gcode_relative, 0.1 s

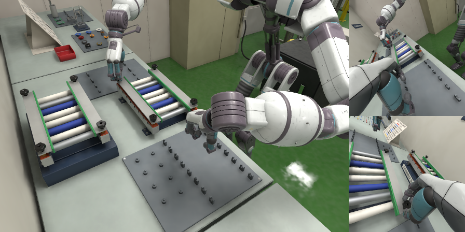R 726 -211 110, 0 0 -100, 69 73 0, 21, tips 15 36 152, 34 76 153, 8 80 154. L 668 350 127, 0 0 -100, -1 100 0, 24, tips 24 -27 133, 25 -89 135, 9 -54 92. Base. Camera 1034 774 723, -40 -64 -66, -85 53 0

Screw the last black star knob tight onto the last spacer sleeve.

T1 G91 G1 X0.0 Y0.0 Z0.0 A0.0 B0.0 C0.0 S8.2
T1 M100 (thumb) -5.7 -10.1 3.0
T1 M100 (index) 0.6 3.2 1.0
T1 M100 (middle) 0.0 5.1 2.5
T2 G91 G1 X0.0 Y0.0 Z0.0 A0.0 B0.0 C0.0 S24.2
